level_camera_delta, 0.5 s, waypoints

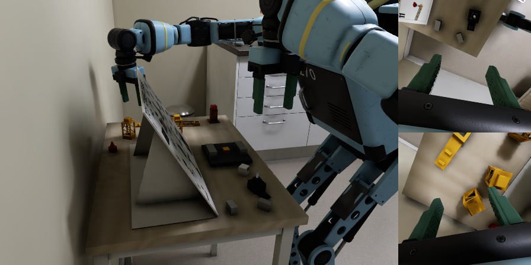R -229 329 1029, 8 99 8, 82 -2 -58, 66. L 158 206 615, 1 100 -1, 91 0 41, 66. Base. Camera 456, 0 40 92, 100 -1 0

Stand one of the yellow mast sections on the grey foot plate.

R483518462489467508500 L500500500500500500500
